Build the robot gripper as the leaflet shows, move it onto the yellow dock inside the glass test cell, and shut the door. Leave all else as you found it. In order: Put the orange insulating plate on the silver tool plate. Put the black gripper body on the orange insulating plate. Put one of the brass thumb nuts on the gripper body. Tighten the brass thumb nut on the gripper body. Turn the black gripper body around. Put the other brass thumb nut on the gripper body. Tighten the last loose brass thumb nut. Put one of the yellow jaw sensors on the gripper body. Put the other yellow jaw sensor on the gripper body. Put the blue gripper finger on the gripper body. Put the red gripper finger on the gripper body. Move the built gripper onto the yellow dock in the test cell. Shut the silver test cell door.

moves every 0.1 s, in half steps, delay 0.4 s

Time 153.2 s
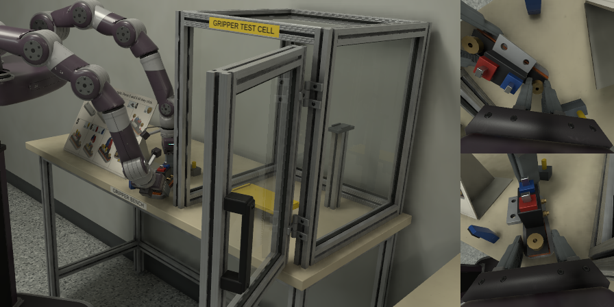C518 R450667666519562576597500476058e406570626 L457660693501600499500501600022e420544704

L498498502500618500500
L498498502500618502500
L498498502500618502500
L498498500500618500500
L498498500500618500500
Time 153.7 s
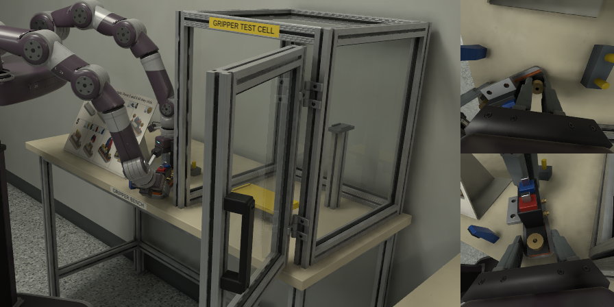C518 R450667666519562576597500476058e406570626 L457660693500600499587500548022e420544704

L498498500500618502500
L498498500500618502500
L498498500500610502500
L498498500500572502500
hold
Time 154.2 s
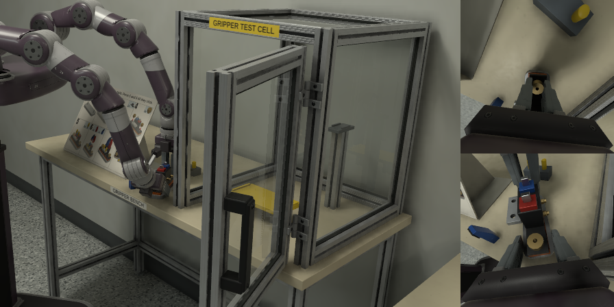C518 R450667666519562576597500476058e406570626 L457660693500600500585500447022e420544704

hold
hold
R498498500500500500500 L498498500500500500510
L498498500500500500506
hold
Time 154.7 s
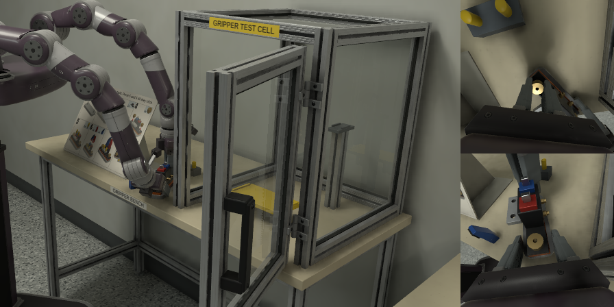C518 R450667666519562576597500476058e406570626 L457660693500600500537500407022e420544704

hold
L496492501
L496480501
L498476500500476500500
L498482500500430500500
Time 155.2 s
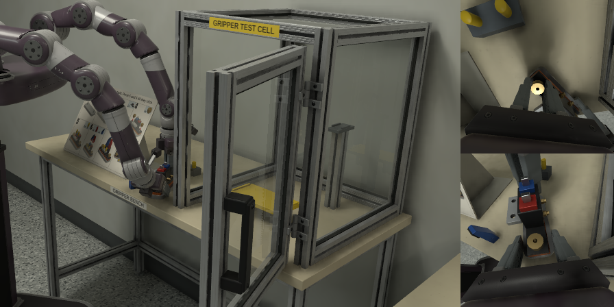C518 R450667666520562576597500475058e406569626 L457660693500600500537500407028e420544704

L496492501500394500500
L498494500500382500500
L500496500500382500500
L500498500502382500500
L498498500502380500500
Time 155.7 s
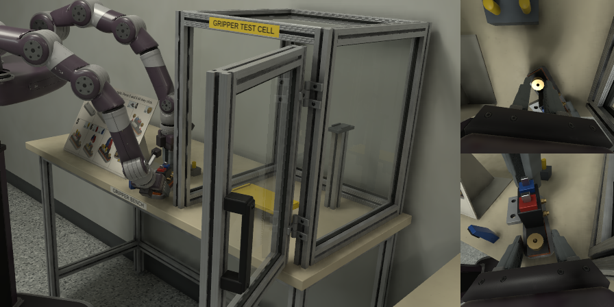C518 R450667666519562576597500475058e406569626 L456656693500600500572500431028e420540704

L498498500500380500500
L498498502500382500500
L498498502500382500500
L498498500502384498500
L496498501502382498500
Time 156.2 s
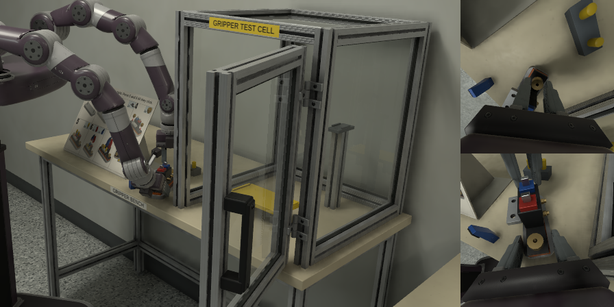C518 R450667666519562576597500475058e406569626 L457656693500600500595501531028e420540704

L498498500500380500500
L498498500500380500500
L498500500500380500500
L498498500500380498500
L498498500500382498500
